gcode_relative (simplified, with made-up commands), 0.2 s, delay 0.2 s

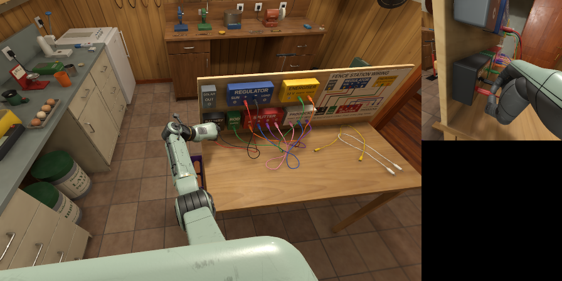R 123 745 99, 27 42 -87, 96 0 29, 0, tips 22 44 128, 25 64 131, 8 54 76, -13 52 67. Base. Head 83 48. Camera 40 79 804, 8 66 -74, 99 -12 0

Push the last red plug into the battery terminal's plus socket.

G91 G1 X0.0 Y0.0 Z0.0 A0.0 B0.0 C0.0 S4.9
M100 (thumb) -1.1 -13.2 4.9
M100 (index) -2.0 16.1 3.9
M100 (middle) 0.0 -0.4 8.7
M100 (ring) 0.0 -1.6 7.7
